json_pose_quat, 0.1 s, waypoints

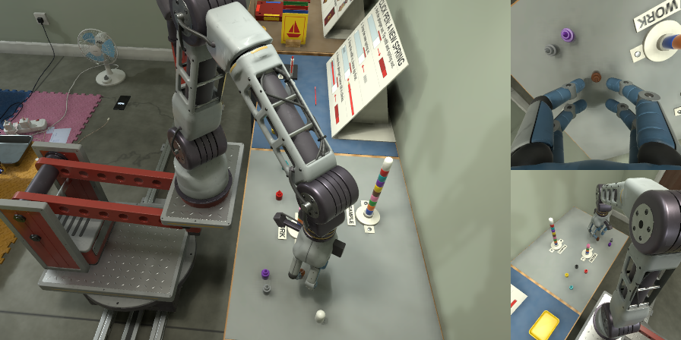R 625 -338 51, 0 0 -100, 42 91 0, 30, tips 18 -23 146, 18 23 146, -18 23 146, -18 -23 146. Camera 545 -725 771, -6 67 -74, 100 9 0
{"arm": {"position": [0.625, -0.338, 0.051], "rotation": [0.001, 0.214, 0.977, 0.000], "gripper": 0.030, "thumb": [0.018, -0.023, 0.146], "index": [0.018, 0.023, 0.146], "middle": [-0.018, 0.023, 0.146], "ring": [-0.018, -0.023, 0.146]}}

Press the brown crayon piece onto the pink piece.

{"arm": {"position": [0.626, -0.338, 0.042], "index": [0.018, 0.024, 0.146], "middle": [-0.018, 0.022, 0.146], "ring": [-0.018, -0.022, 0.146]}}
